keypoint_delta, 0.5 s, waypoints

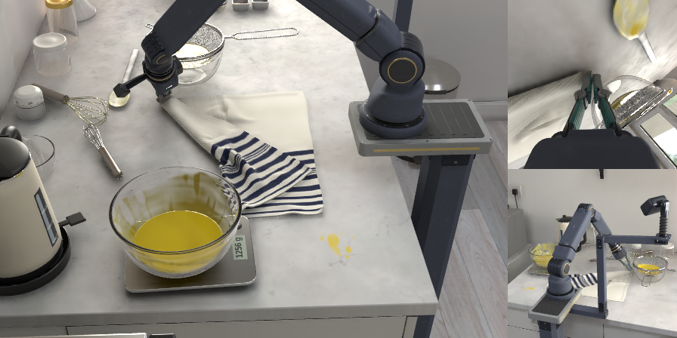R -204 850 1368, -7 82 57, -54 -51 67, 2. Camera 879, 0 62 79, 100 0 0

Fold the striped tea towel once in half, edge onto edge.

R500500500514513483487487517
